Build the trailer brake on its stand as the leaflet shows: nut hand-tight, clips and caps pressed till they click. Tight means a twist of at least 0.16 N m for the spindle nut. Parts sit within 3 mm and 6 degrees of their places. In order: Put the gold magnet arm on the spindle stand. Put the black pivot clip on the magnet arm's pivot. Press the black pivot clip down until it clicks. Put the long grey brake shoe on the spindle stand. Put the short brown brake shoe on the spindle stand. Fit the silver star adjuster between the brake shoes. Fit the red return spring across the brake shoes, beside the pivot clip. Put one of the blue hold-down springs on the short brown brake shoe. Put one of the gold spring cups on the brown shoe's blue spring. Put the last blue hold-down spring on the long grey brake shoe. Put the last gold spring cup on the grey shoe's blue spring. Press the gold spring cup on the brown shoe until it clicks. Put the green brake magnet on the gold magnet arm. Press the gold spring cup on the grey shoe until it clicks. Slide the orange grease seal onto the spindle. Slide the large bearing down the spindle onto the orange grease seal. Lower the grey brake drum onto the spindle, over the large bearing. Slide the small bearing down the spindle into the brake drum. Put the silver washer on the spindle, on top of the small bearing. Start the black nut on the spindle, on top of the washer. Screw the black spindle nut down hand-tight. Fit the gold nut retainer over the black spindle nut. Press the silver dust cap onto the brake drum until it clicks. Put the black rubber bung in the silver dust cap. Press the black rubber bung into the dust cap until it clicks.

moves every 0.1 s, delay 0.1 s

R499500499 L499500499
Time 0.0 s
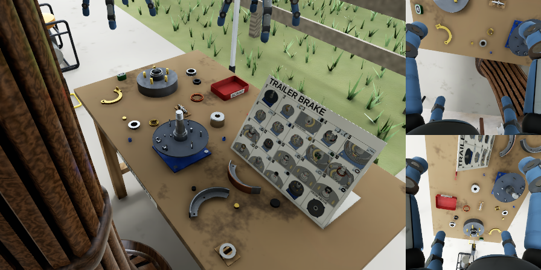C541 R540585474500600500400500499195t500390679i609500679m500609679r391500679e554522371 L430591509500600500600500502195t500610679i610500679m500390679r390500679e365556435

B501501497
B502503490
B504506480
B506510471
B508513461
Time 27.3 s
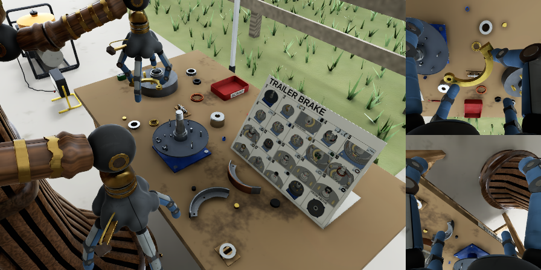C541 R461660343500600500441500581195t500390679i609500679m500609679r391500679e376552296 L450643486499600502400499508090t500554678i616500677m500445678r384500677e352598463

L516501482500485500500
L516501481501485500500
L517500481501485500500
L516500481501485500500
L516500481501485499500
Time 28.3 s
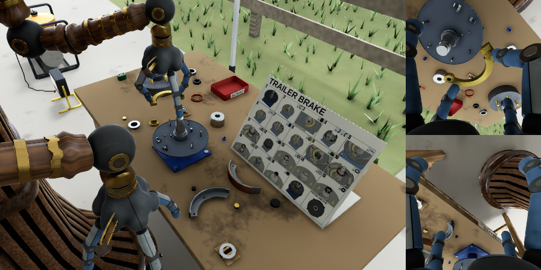C541 R461660343500600500441500581195t500390679i609500679m500609679r391500679e376552296 L469643464496600505413499450090t500554678i616500677m500445678r384500677e370598468

L516502483500486500500
L514506484500487499500
L511513487500490499500
L507521491500493500500
L503529496
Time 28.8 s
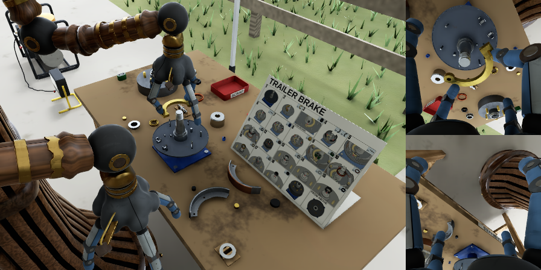C541 R461660343500600500441500581195t500390679i609500679m500609679r391500679e376552296 L476648456494600505427500431090t500554678i616500677m500445678r384500677e379596470

L501532499500499499500
L500531500
L499525501
L499518501
L499510501
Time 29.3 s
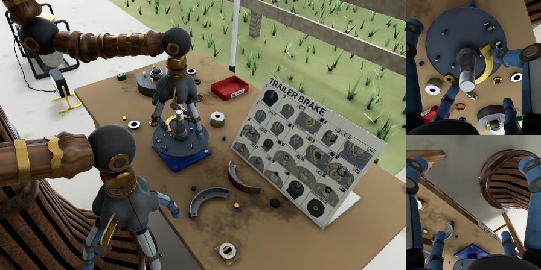C541 R461660343500600500441500581195t500390679i609500679m500609679r391500679e376552296 L477663455494600506429500430090t500554678i616500677m500445678r384500677e379596469

L499504500
hold
hold
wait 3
L498500501
hold
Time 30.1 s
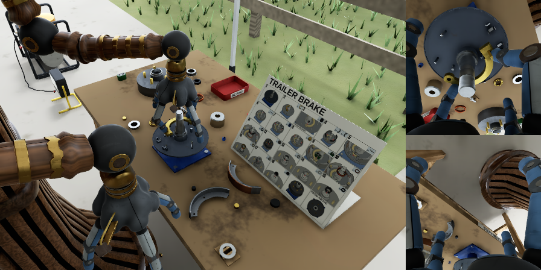C541 R461660343500600500441500581195t500390679i609500679m500609679r391500679e376552296 L477665455495600505429500430090t500554678i616500677m500445678r384500677e378597469

hold
hold
L500502500
L500503500500499501500
L499504501
L499506501
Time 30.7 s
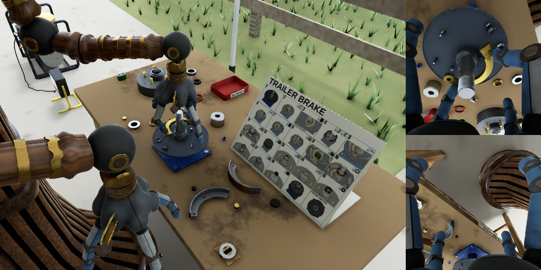C541 R461660343500600500441500581195t500390679i609500679m500609679r391500679e376552296 L477666455494600506429500429090t500554678i616500677m500445678r384500677e379596469

L500508500501500501500
L500509500
L500508500
L499507500501500500500
L499505501
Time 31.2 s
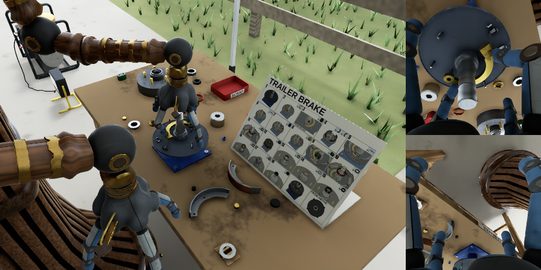C541 R461660343500600500441500581195t500390679i609500679m500609679r391500679e376552296 L477670455493600507429500429090t500554678i616500677m501445678r384500677e380596469

L499503501500500501500
hold
L500501500
hold
hold
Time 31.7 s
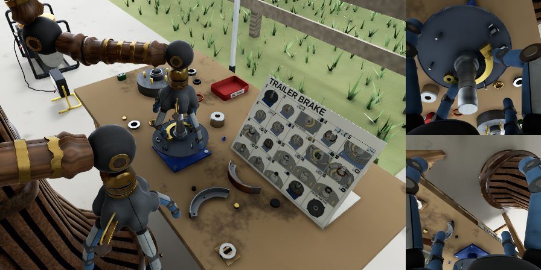C541 R461660343500600500441500581195t500390679i609500679m500609679r391500679e376552296 L477671455492599507429499429090t500554678i616500677m501445678r384500677e381596469

hold
L498501500
hold
L499502500
hold
L499502500
L499502500
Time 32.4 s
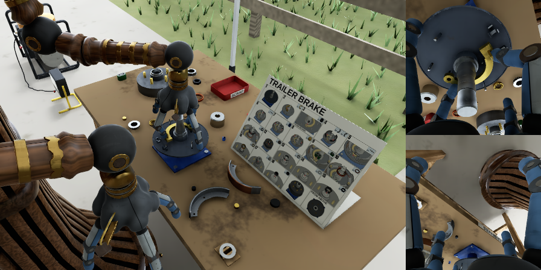C541 R461660343500600500441500581195t500390679i609500679m500609679r391500679e376552296 L477672455492599507429499429090t500554678i616500677m501445678r384500677e381596469

L499502501
L499502501
L499503500
hold
L500502500
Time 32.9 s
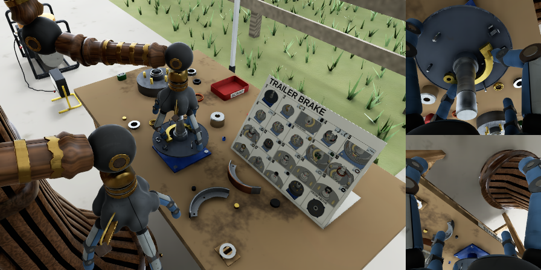C541 R461660343500600500441500581195t500390679i609500679m500609679r391500679e376552296 L477673455492599507429499429090t500554678i616500677m501445678r384500677e381596469

L500502500
L499502501
L499502501
hold
hold
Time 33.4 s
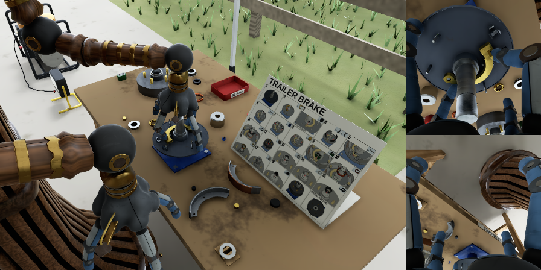C541 R461660343500600500441500581195t500390679i609500679m500609679r391500679e376552296 L477674455492599507429499429090t500554678i616500677m501445678r384500677e381596469

hold
Li508500495
Li509500495
Li510500494
Li510500494
Li509500494
